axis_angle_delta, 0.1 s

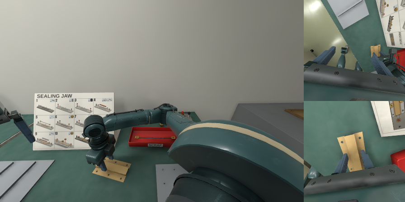R 405 -158 865, -1 -1 -100, 42 -91 1, 40. L 479 43 1088, 0 0 -100, 0 -100 0, 110. Base. Head -51 28. Camera 86 -71 1311, 55 -69 -47, -78 -63 0

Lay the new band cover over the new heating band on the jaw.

right position: -0.1 0.1 -1.1; rotation: -0.40 0.83 0.39 0.1
base: 0.0 0.0 0.0
